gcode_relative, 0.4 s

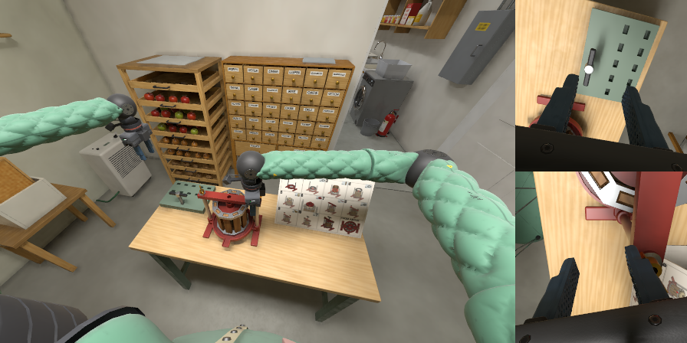R 533 106 262, 0 0 -100, 97 23 0, 48. L 667 604 351, 0 0 -100, 100 -1 0, 45. Camera 146 20 803, 73 13 -67, 17 -99 0

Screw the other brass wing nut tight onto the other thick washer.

T1 G91 G1 X27.3 Y5.0 Z0.2 A0.1 B0.3 C10.7 S47.7
T2 G91 G1 X-0.7 Y1.0 Z0.1
